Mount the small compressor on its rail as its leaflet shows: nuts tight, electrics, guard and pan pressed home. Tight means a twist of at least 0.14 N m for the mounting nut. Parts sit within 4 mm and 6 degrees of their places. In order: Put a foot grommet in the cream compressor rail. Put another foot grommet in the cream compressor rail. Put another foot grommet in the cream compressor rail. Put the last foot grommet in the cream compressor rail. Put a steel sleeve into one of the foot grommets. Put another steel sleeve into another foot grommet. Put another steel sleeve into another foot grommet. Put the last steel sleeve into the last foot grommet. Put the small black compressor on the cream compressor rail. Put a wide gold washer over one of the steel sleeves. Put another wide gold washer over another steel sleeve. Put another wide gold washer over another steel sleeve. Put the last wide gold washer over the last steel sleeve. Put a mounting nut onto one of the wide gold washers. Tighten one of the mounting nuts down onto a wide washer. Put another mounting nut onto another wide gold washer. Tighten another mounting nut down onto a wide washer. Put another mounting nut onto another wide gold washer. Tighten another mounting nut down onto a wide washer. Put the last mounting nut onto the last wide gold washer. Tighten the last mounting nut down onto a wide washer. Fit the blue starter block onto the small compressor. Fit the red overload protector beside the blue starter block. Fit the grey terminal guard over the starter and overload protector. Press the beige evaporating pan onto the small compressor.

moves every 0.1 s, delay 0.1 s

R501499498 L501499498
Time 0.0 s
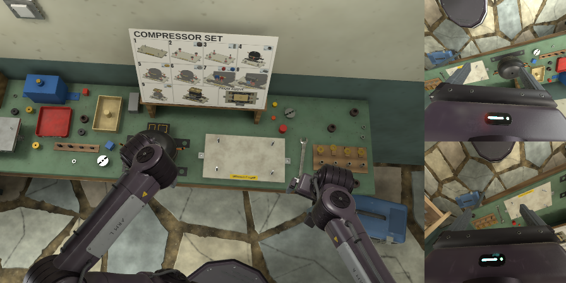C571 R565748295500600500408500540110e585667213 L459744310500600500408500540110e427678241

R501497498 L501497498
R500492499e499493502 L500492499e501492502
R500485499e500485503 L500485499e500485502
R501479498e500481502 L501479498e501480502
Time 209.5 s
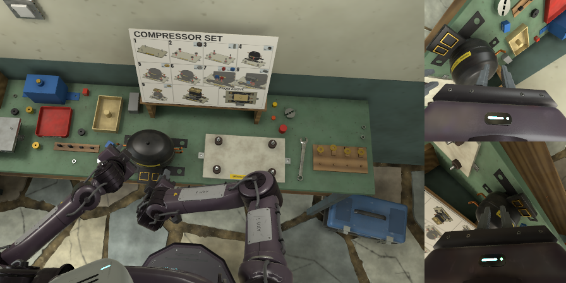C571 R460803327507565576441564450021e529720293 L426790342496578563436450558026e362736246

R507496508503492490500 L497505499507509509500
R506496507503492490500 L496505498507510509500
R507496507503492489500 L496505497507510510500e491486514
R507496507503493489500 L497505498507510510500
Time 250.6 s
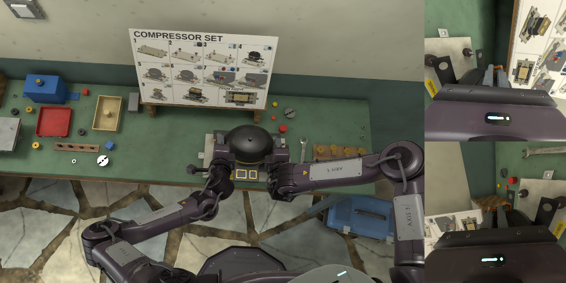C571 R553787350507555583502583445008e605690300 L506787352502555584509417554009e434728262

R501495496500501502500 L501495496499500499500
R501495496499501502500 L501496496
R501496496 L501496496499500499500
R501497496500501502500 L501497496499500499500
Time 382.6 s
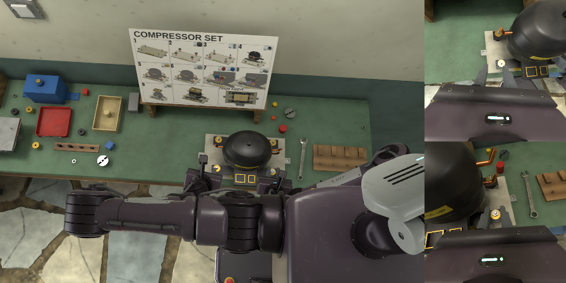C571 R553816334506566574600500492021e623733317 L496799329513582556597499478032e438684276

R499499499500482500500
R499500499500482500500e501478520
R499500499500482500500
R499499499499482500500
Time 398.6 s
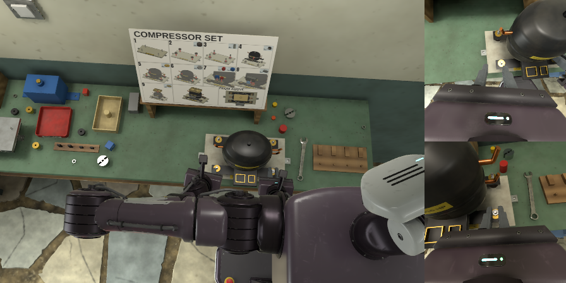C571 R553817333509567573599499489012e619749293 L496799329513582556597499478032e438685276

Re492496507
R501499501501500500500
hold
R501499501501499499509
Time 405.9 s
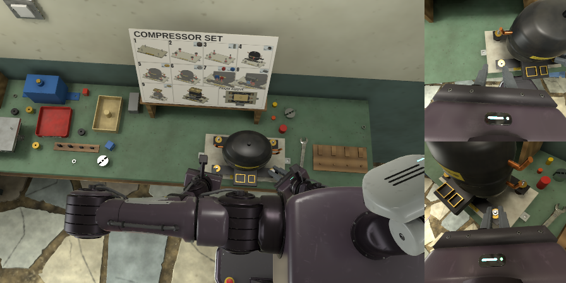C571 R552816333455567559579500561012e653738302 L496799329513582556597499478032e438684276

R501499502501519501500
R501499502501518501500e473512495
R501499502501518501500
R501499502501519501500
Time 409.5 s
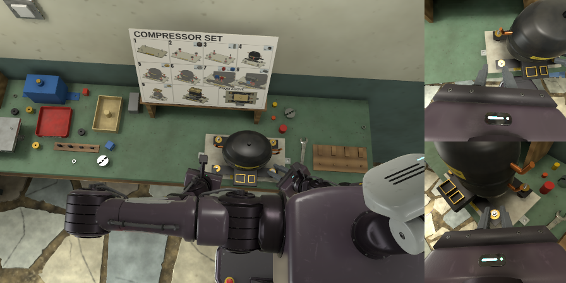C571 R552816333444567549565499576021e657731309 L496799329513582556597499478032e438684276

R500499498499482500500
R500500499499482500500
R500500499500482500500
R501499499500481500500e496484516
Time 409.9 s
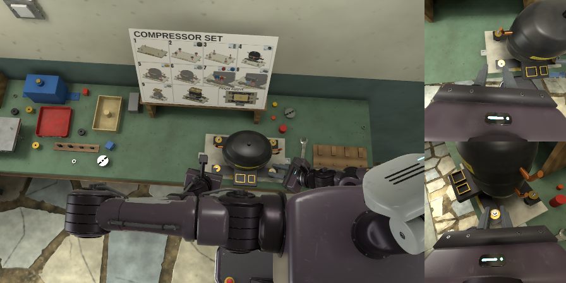C571 R552816333432567529539499592021e660723316 L496799329513582556597499478032e438684276

R501499498500481500500e494484516
R500500499500482500500e493487514
R500500498500482500500e491489514
R501499498500482500500e491491512
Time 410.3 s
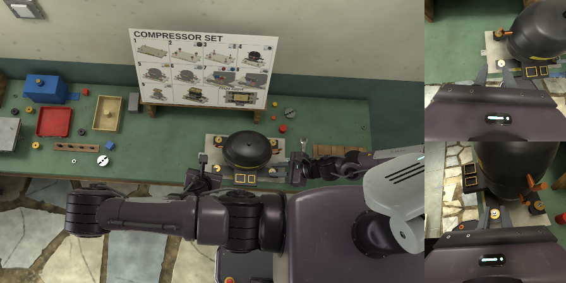C571 R552817333426567509511499599021e657717322 L496799329513582556597499478032e438684276

R501499498500482500500e492495507
R500499498500482500500e489495508
R501499499500484500500
R501499499500487500500
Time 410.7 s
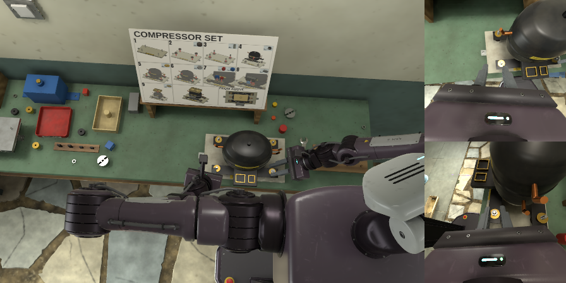C571 R552816332427567491486499599021e654715325 L496799329513582556597499478032e438684276

R501499499500492500500
hold
R501499499500499500500
hold
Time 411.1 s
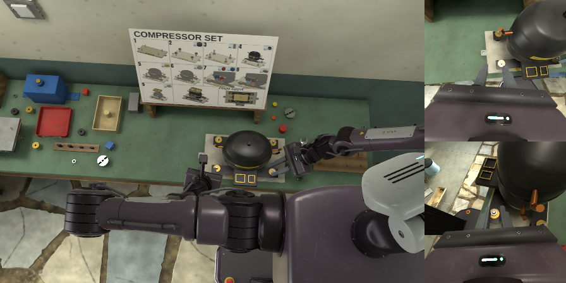C571 R552816332429567481473499596021e650713328 L496799329513582556597499478032e438684276

R501500499500500500497
hold
hold
hold
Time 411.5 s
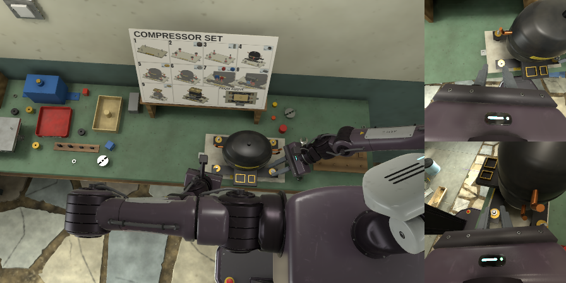C571 R552816332429567480473499596020e650713328 L496799329513582556597499478032e438684276

R501499499500500500497
hold
R500499500500500500497
hold
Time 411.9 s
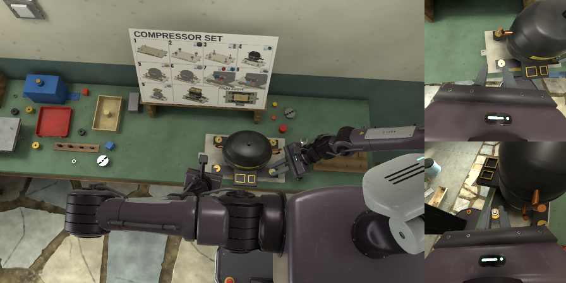C571 R552816332429567480473500596013e650713328 L496799329513582556597499478032e438684276

R500499502501500500497
hold
R500499502501501501497
R500499502501505501500
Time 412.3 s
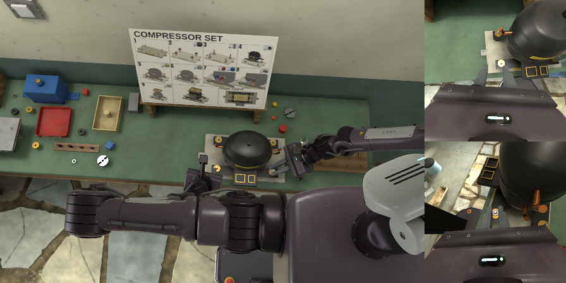C571 R552816332429567480473500596012e650713328 L496799329513582556597499478032e438684276

R500499502501509500500
R500499502501513500500
R500499502501517501500
R500499502501519501500
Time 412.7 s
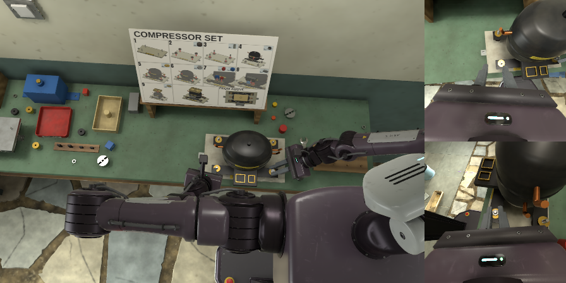C571 R552816332427567491488500599012e655716324 L496799329513582556597499478032e438684276

R500499502500519500500
R500500502500518500500
R501500502500518501500
R501499502500519501500
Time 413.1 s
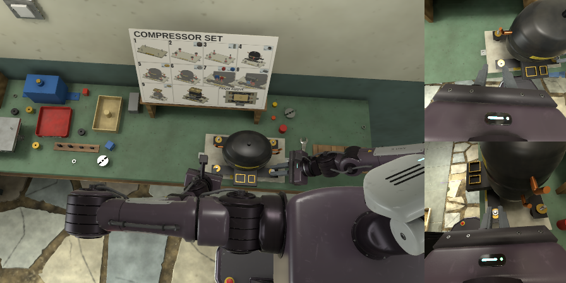C571 R552816332427568510513499599012e659719319 L496799329513582556597499478032e438684276

R501499502501519500500
R501499502501518500500
R501499502500518501500
R501499502500518501500
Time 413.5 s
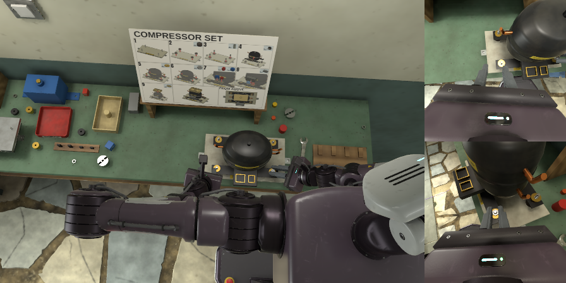C571 R552816332433567530540499592012e661725313 L496799329513582556597499478032e438684276

R501499502500518501500
R501499502500518501500
R501499502501518500500
R501499502501518500500
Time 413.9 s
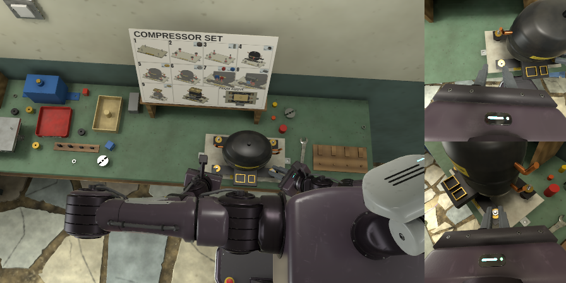C571 R552816333445567550567499574012e658734305 L496799329513582556597499478032e438684276

R501499502500518501500
R501499502500518501500
R501499502501518501500
R502499502501519501500
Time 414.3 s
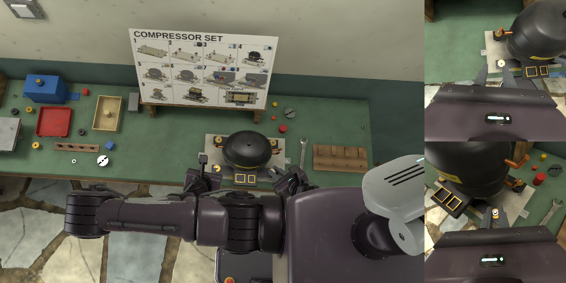C571 R552816333459567562583499556012e652739302 L496799329513582556597499478032e438684276

R502499502500518500500
R502499502500518500500
R502499502501518501500
R502499502501518501500
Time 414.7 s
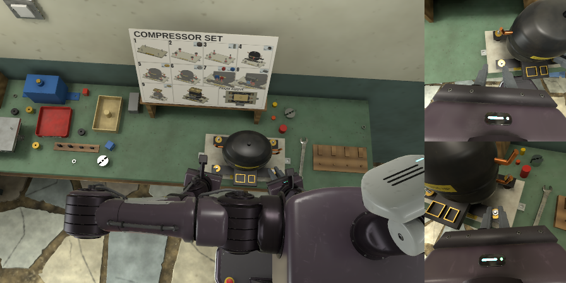C571 R553816333478567571595499530012e641745298 L496799329513582556597499478032e438684276

R502499502501518500500e465506496
R502499502501518500500
R502499502501518501500
R502499502501516501500
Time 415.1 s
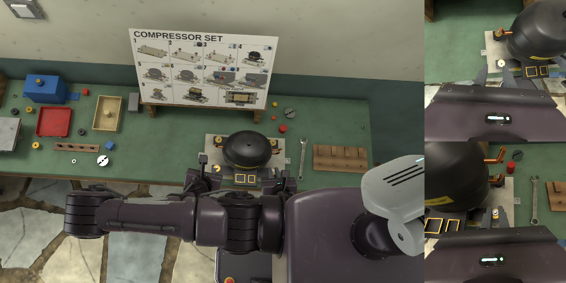C571 R553816333501567574600499499012e623749294 L496799329513582556597499478032e438685276

R501500501501513500500e472497503
R501499502501508500500e481494510
R501499502501503500500e492496506
hold
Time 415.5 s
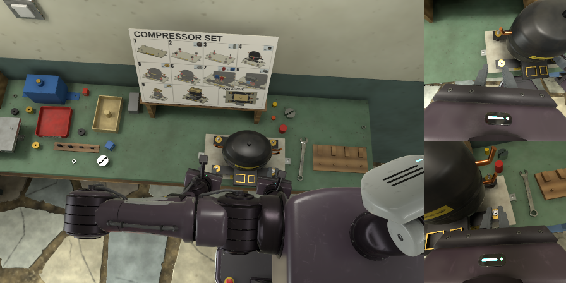C571 R553816333514567573598500482012e615747295 L496799329513582556597499478032e438685276

hold
R501499502501499500509
hold
hold
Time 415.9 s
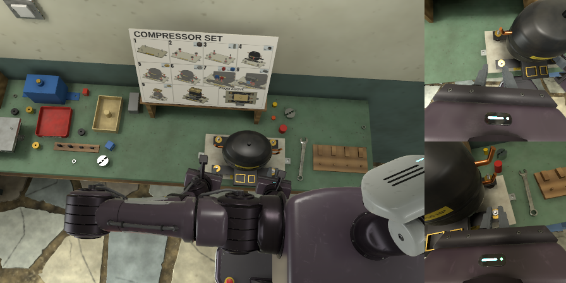C571 R553816333514567573598500482012e615747296 L496799329513582556597499478032e438685276

hold
hold
hold
hold
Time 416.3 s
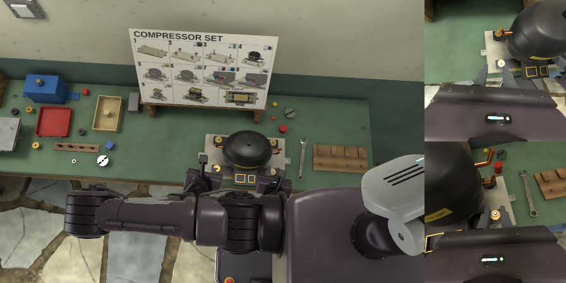C571 R554817334514567573598500482021e615747296 L496799329513582556597499478032e438685276

R500499498500496500500
R500499498500491500500
R500499499500487500500
R500499500500484500500
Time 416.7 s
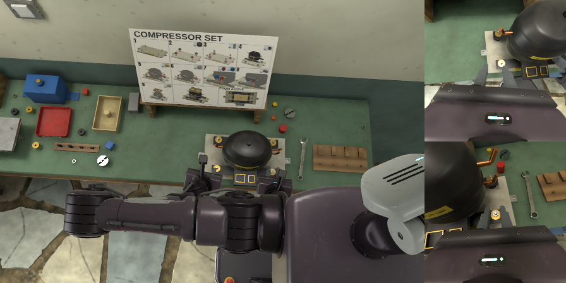C571 R553816334507567574600499491021e621747297 L496799329513582556597499478032e438684276

R500499500500482500500
R500499499500481501500
R500499498500482501500
R500499498500482500500
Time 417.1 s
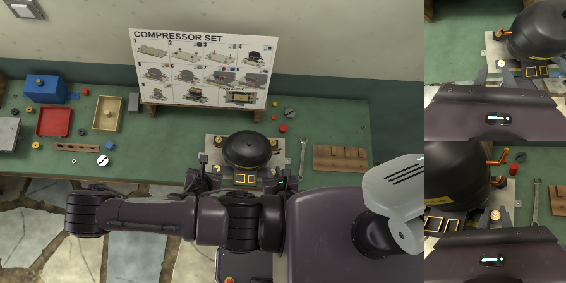C571 R553816334487567573598500518021e636745300 L496799329513582556597499478032e438684276

R500499499500481500500
R500500499500481500500
R500500499500482501500
R500499499500482501500
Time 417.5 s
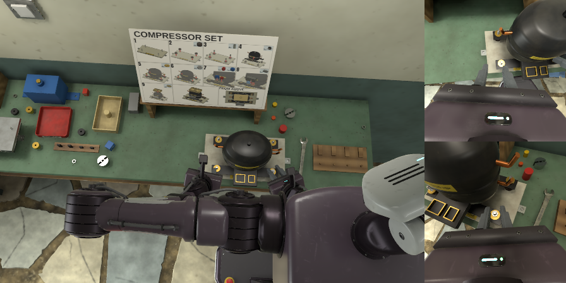C571 R553816334469567568591499542021e645741303 L496799329513582556597499478032e438684276

R500499498500482500500
R500500498500482500500
R500500499500482500500
R501500499500482500500
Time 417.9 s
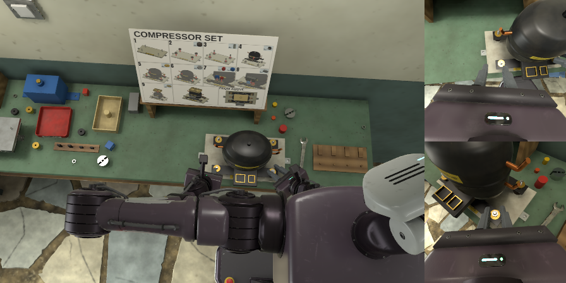C571 R552816333450567555573499568021e656733308 L496799329513582556597499478032e438684276

R501499498500481500500
R500499498500481500500
R500500498499482500500
R501500498499482500500
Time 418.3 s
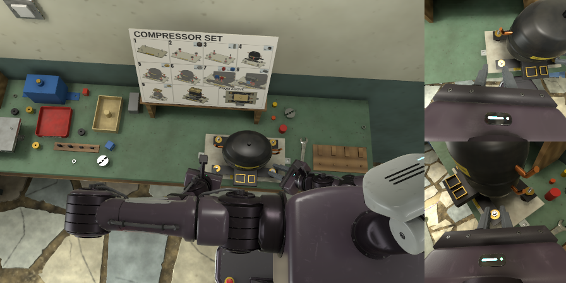C571 R552816333436567538551499586021e660726313 L496799329513582556597499478032e438684276

R500499499500482500500
R500499499500482500500
R500500498500482500500
R501500498500482500500
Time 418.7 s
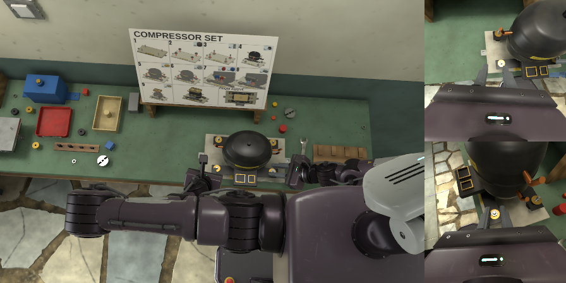C571 R552816333428567519525499597021e659720318 L496799329513582556597499478032e438684276

R501499498500481500500
R501499499500481500500
R500499498500482500500e485487516
R500499498500482500500e485490514
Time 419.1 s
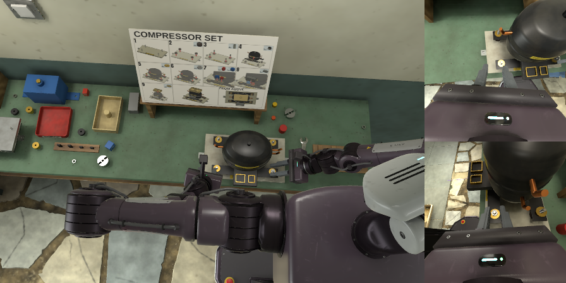C571 R552816333426567501500499600021e656716323 L496799329513582556597499478032e438684276

R501499499500484500500e489497507
R501499499500487500500e490499505
R501500498500491500500
hold
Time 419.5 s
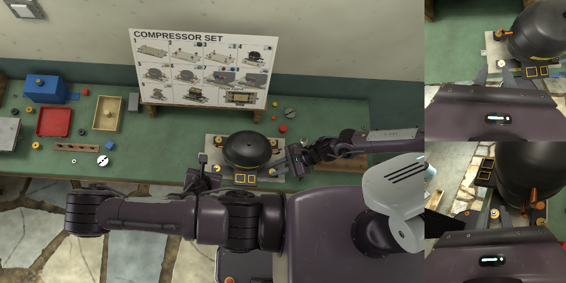C571 R551816332428567482474499597021e650713327 L496799329513582556597499478032e438684276

hold
R501499499500500500497
hold
hold
hold
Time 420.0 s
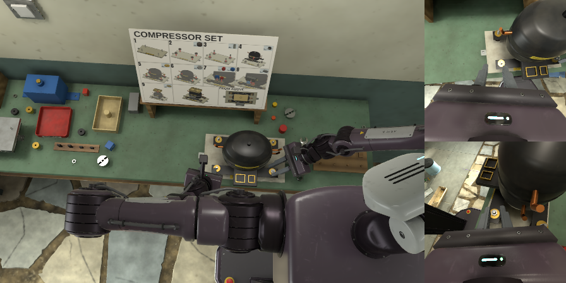C571 R552816332429567480473499596018e650713328 L496799329513582556597499478032e438684276

R501499499500501500497
hold
R501499500500500500497
hold
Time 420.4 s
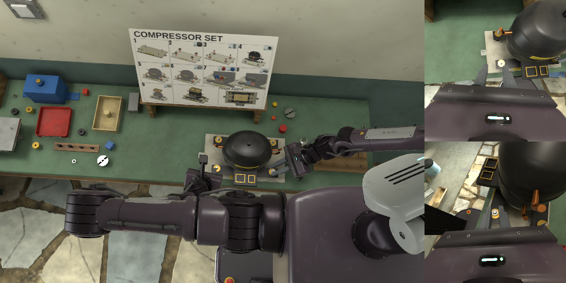C571 R552816332429567480473500596013e650713327 L496799329513582556597499478032e438684276

R500500501501500500497
hold
R500500502501501500497
R500500502501504500500
R500500502501509500500
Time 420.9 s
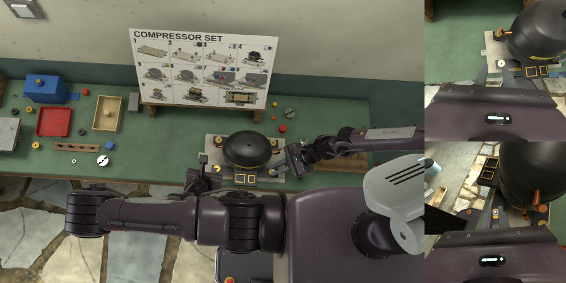C571 R552816332428567482475500597012e651713327 L496799329513582556597499478032e438684276

R500500502501514501500
R500500502500517501500
R500500502500518500500
R500500502501519500500
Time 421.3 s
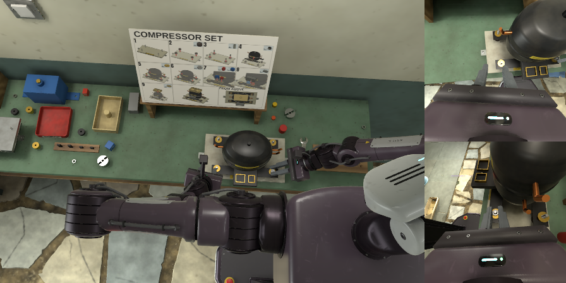C571 R552816332426567499498500600012e657717322 L496799329513582556597499478032e438684276

R500500503501519500500
R500500502500518500500
R500500502500518501500
R500500503500519501500
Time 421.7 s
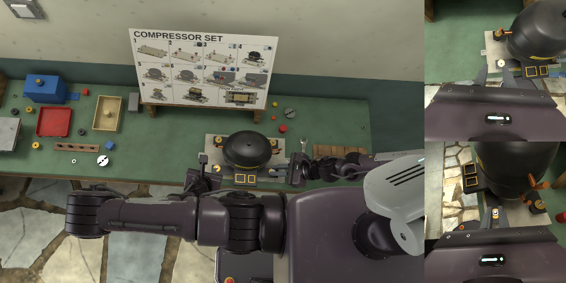C571 R552816332429567520526499596012e661722316 L496799329513582556597499478032e438684276

R501500503500519500500
R501500503500518500500
R501500503501518500500
R501500503501519501500
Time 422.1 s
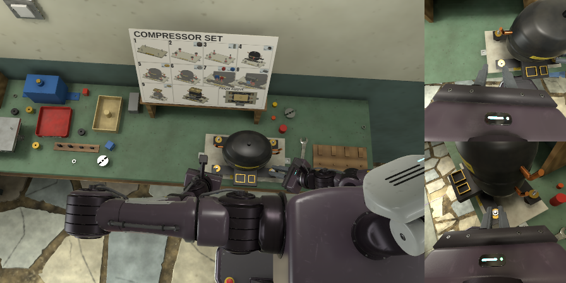C571 R552816333437567539552499585012e660728310 L496799329513582556597499478032e438684276

R501500502500519501500
R501500502500518500500
R501500502500518500500
R501500502501519501500
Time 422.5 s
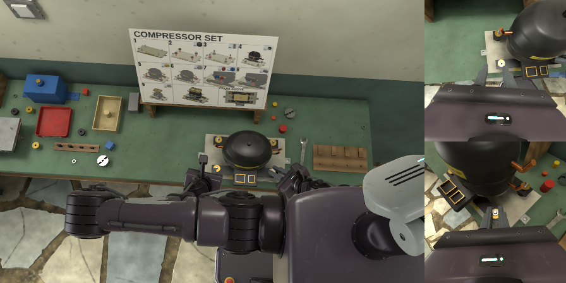C571 R552816333451567555574499567012e656735304 L496799329513582556597499478032e438684276

R501499502501519501500
R501499502500518500500
R501500502500518500500
R501499502500518501500
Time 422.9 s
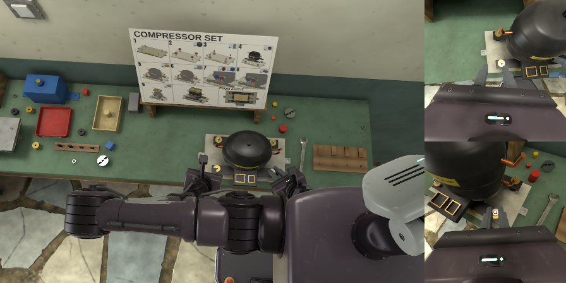C571 R552816333468567567590499543012e647742299 L496799329513582556597499478032e438684276

R501499502501518501500
R502499502501519501500
R502499502500519501500
R502499502500518500500
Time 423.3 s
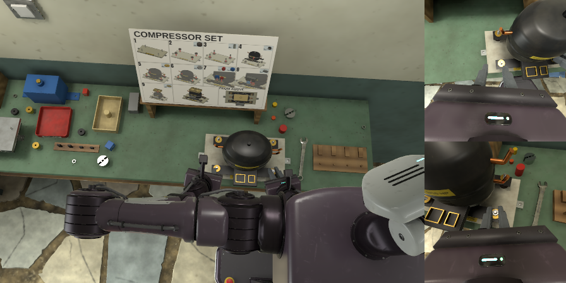C571 R553816333488567573599499516012e634747296 L496799329513582556597499478032e438684276

R502499502501518500500
R501499502501518501500
R501500502501516501500e468501495
R501500501501513501500e472496505
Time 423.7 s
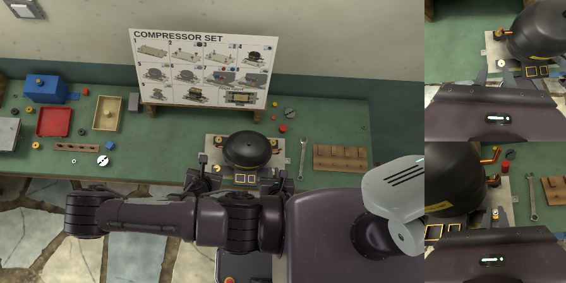C571 R553816333508567574599499489012e619749292 L496799329513582556597499478032e438685276

R501500502501508500500e482494509
Re493497505
hold
R501500502500500501500
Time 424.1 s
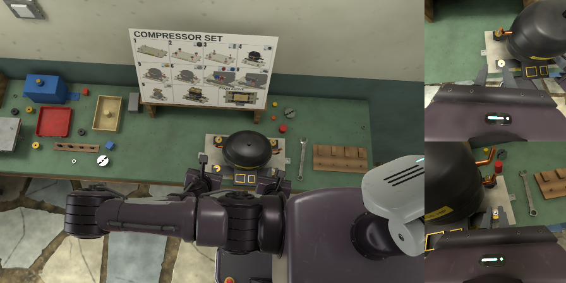C571 R553816333514567573598499482012e615747295 L496799329513582556597499478032e438685276

hold
R501500502501500500509
hold
hold
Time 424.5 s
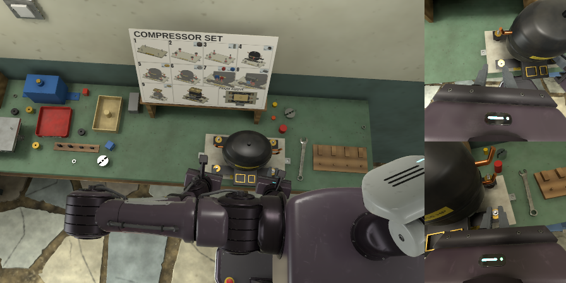C571 R553816333514567573598499481012e615747295 L496799329513582556597499478032e438685276

hold
hold
R500498498500496500500
R499498497500491500500
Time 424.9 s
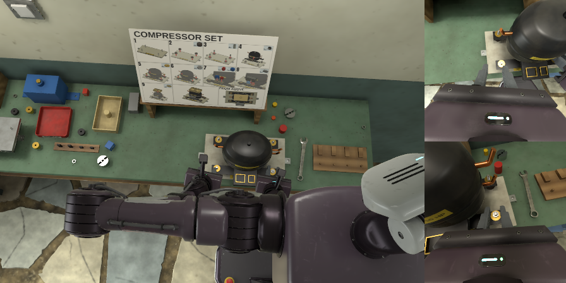C571 R553817334514567573598499482021e615747295 L496799329513582556597499478032e438685276

R500499498500486500500
R501499499500483500500
R501499500501482501500
R500499500500482501500
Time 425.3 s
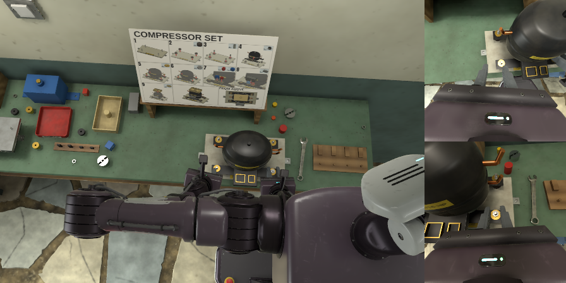C571 R553816334495567574600499508021e629747298 L496799329513582556597499478032e438684276

R499499499500482500500
R499499498500482500500
R500500498500481500500
R500500499500481501500
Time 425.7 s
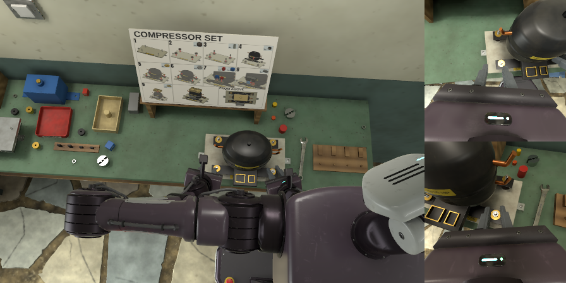C571 R552816334474567570593499536021e642743301 L496799329513582556597499478032e438684276

R500499499500482501500
R500499499500482500500
R500500499500482500500
R500500499500482500500
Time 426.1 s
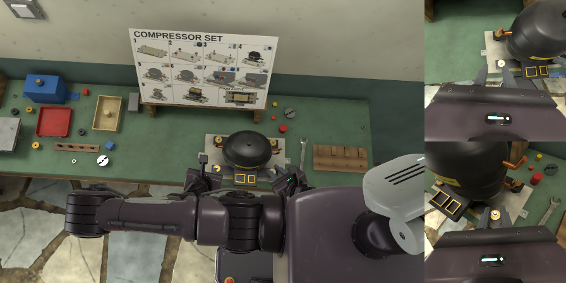C571 R552816334456567560580499560021e653737305 L496799329513582556597499478032e438684276

R501500498500482500500
R501500498500481500500
R501499498499481500500
R500499499499482500500
